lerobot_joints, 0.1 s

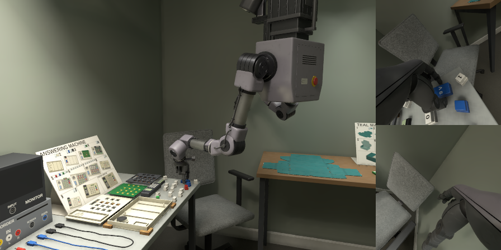R joints 34 28 99 28 -94 4, 592 -425 369, 0 0 -100, 100 0 0, 96, tips 15 -12 123, 26 105 124, 5 106 125, -16 106 122, -40 102 103. L joints 10 2 80 33 -68 -59, 487 202 18, -1 0 -100, -61 79 1, 21, tips 15 -21 124, 23 -72 126, 5 -44 74, -11 -40 67, -27 -38 60. Torso joints 730. Base. Camera -667 1191 543, 74 -65 -14, -66 -75 -1
{"right_j1.pos": 33.9, "right_j2.pos": 28.1, "right_j3.pos": 98.5, "right_j4.pos": 28.1, "right_j5.pos": -94.4, "right_j6.pos": 4.0, "right_grip.pos": 100, "right_thumb_x.pos": 15.0, "right_thumb_y.pos": -12.0, "right_thumb_z.pos": 123.1, "right_index_x.pos": 25.9, "right_index_y.pos": 105.5, "right_index_z.pos": 124.4, "right_middle_x.pos": 5.0, "right_middle_y.pos": 106.3, "right_middle_z.pos": 125.3, "right_ring_x.pos": -16.1, "right_ring_y.pos": 106.2, "right_ring_z.pos": 121.7, "right_little_x.pos": -39.7, "right_little_y.pos": 102.0, "right_little_z.pos": 103.2, "left_j1.pos": 9.9, "left_j2.pos": 2.1, "left_j3.pos": 79.6, "left_j4.pos": 32.8, "left_j5.pos": -68.5, "left_j6.pos": -58.8, "left_grip.pos": 22, "left_thumb_x.pos": 15.1, "left_thumb_y.pos": -21.4, "left_thumb_z.pos": 124.3, "left_index_x.pos": 22.7, "left_index_y.pos": -71.7, "left_index_z.pos": 125.7, "left_middle_x.pos": 5.0, "left_middle_y.pos": -43.8, "left_middle_z.pos": 74.3, "left_ring_x.pos": -11.3, "left_ring_y.pos": -40.1, "left_ring_z.pos": 66.5, "left_little_x.pos": -27.1, "left_little_y.pos": -37.7, "left_little_z.pos": 59.9, "t1.pos": 730.0, "forward.pos": 0.0, "left.pos": 0.0, "turn_left.pos": 0.0}

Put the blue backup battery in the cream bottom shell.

{"right_j1.pos": 33.9, "right_j2.pos": 28.1, "right_j3.pos": 98.5, "right_j4.pos": 28.2, "right_j5.pos": -94.4, "right_j6.pos": 4.1, "right_grip.pos": 100, "right_thumb_x.pos": 15.0, "right_thumb_y.pos": -11.9, "right_thumb_z.pos": 123.1, "right_index_x.pos": 25.9, "right_index_y.pos": 105.4, "right_index_z.pos": 124.4, "right_middle_x.pos": 5.0, "right_middle_y.pos": 106.2, "right_middle_z.pos": 125.3, "right_ring_x.pos": -16.1, "right_ring_y.pos": 106.2, "right_ring_z.pos": 121.8, "right_little_x.pos": -39.7, "right_little_y.pos": 102.0, "right_little_z.pos": 103.2, "left_j1.pos": 9.8, "left_j2.pos": 2.1, "left_j3.pos": 79.8, "left_j4.pos": 32.8, "left_j5.pos": -68.5, "left_j6.pos": -58.8, "left_grip.pos": 21, "left_thumb_x.pos": 15.1, "left_thumb_y.pos": -23.4, "left_thumb_z.pos": 124.3, "left_index_x.pos": 22.7, "left_index_y.pos": -69.7, "left_index_z.pos": 125.7, "left_middle_x.pos": 5.0, "left_middle_y.pos": -43.7, "left_middle_z.pos": 74.5, "left_ring_x.pos": -11.3, "left_ring_y.pos": -40.1, "left_ring_z.pos": 66.8, "left_little_x.pos": -27.1, "left_little_y.pos": -37.7, "left_little_z.pos": 60.2, "t1.pos": 730.0, "forward.pos": -0.1, "left.pos": 0.0, "turn_left.pos": 0.0}
